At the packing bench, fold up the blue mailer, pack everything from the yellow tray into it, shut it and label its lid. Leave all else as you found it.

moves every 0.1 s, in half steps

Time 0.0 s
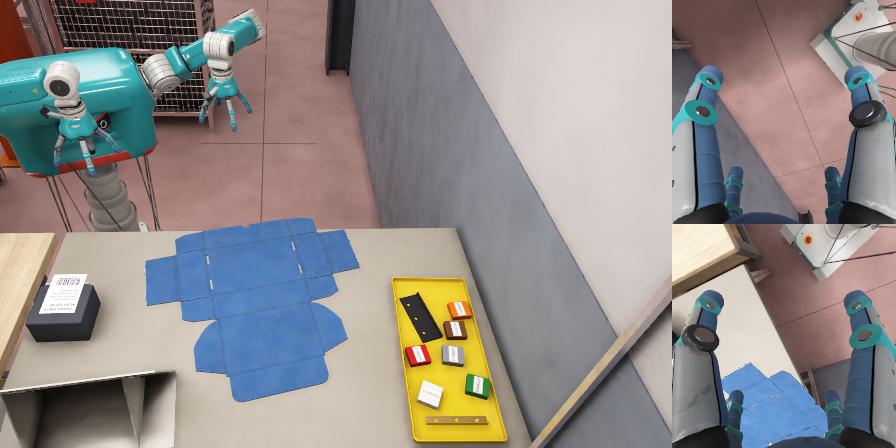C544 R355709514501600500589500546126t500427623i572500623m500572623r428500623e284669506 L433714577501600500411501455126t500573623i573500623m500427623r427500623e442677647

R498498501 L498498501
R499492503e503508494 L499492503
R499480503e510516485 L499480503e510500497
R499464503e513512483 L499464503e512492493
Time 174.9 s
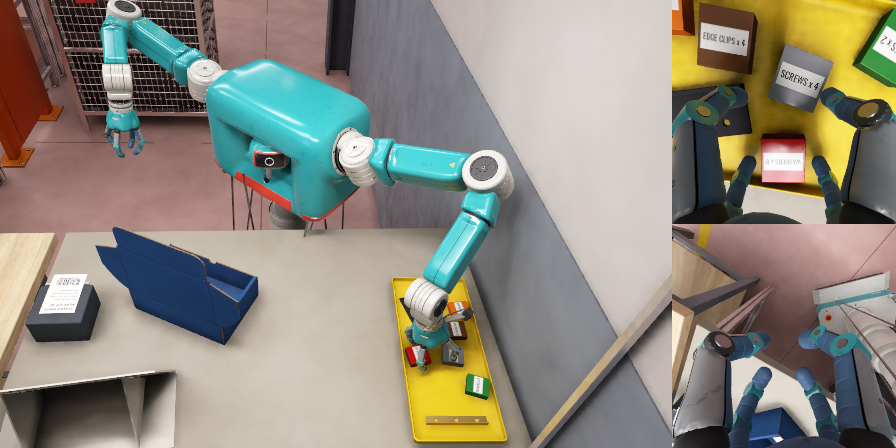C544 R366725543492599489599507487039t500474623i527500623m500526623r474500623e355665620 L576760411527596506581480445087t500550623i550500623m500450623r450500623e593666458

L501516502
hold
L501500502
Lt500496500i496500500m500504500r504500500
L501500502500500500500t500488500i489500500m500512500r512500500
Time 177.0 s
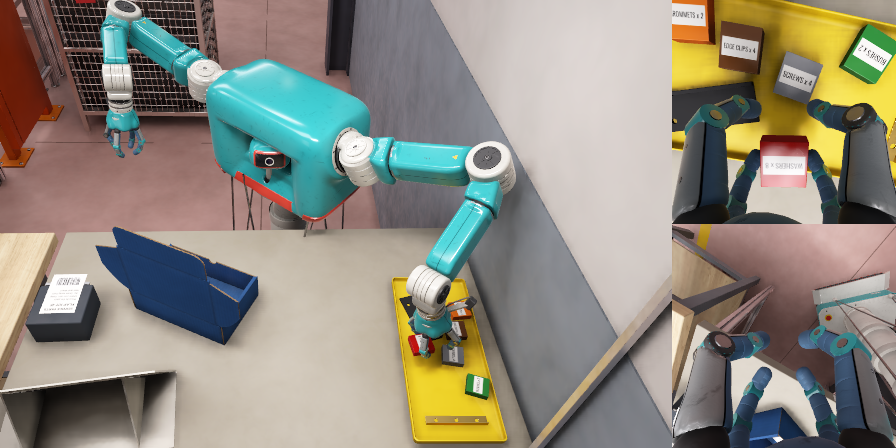C544 R366725543492599489599507487039t500474623i527500623m500526623r474500623e355665620 L575747411527596505581480445061t500536623i536500623m500461624r461500624e595664463

L450422513500506500500m500509498r510500498
L419448520501510502500m500510498
L400472524502512499500r511500498
L396486524502514499500m500511498
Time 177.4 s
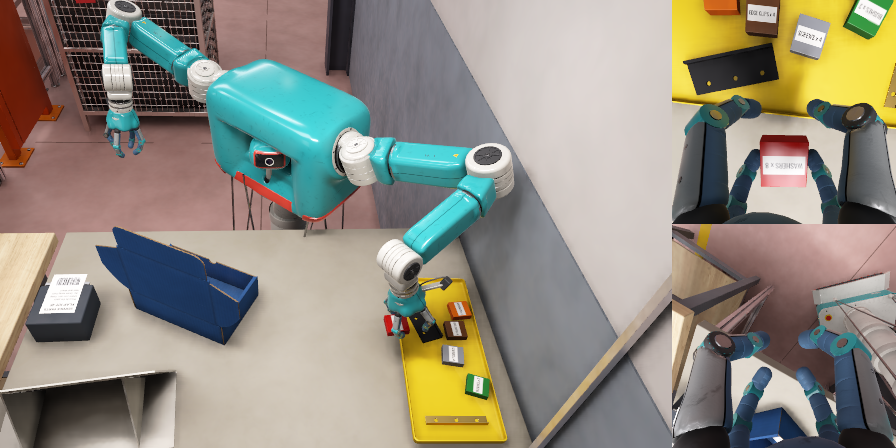C544 R366725543492599489599507487039t500474623i527500623m500526623r474500623e355665620 L556737416528596503576480439061t500536623i536500623m500461624r461500624e594664461

L398490523500514500500r511500498
L397490526500514500500m500512497r512500497
L395490527500512500500
L396490524500512500500r513500497
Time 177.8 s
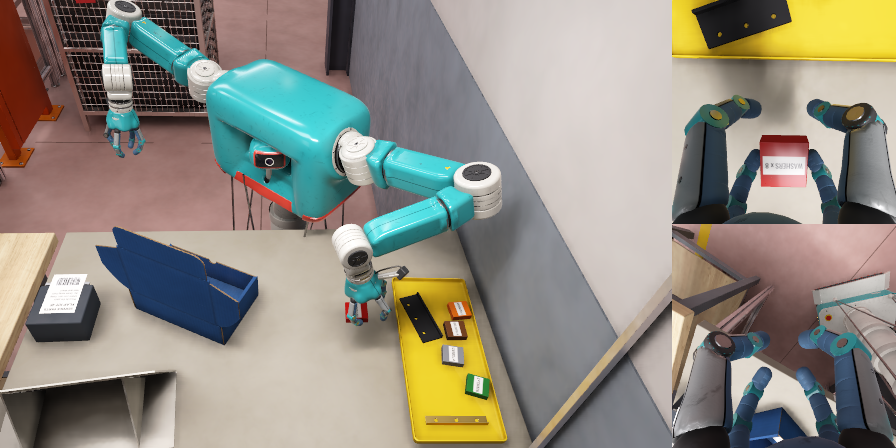C544 R366725543492599489599507487039t500474623i527500623m500526623r474500623e355665620 L533735421528596500570480431061t500536623i536500623m500462623r462500623e586667448

L396492524500514500500m500513497
L397492526501514502500r514500497e422508435
L397492526501512502500m500514497e415506439
L396492524500512500500e405506442
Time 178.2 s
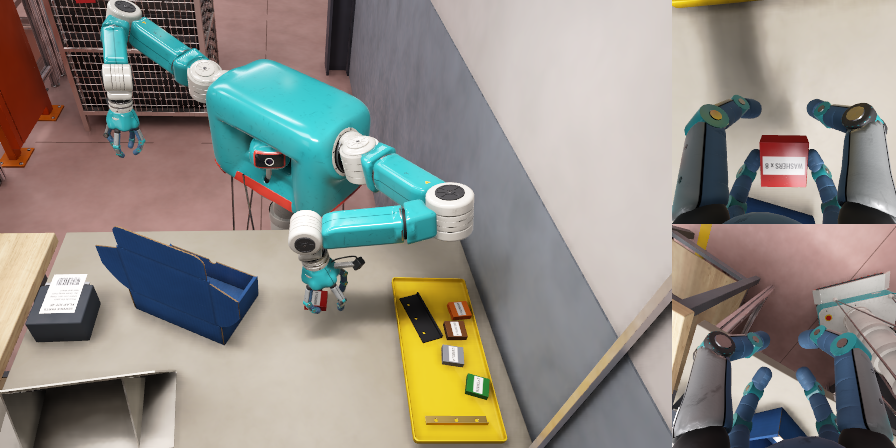C544 R366725543492599489599507487039t500474623i527500623m500526623r474500623e355665620 L510734427528596498563480425061t500536623i536500623m500462623r462500623e569669434

L396494524500512500500m500515496r515500496
L396494524500514500500
L397494526500514500500r516500496
L397494526500512500500m500516496
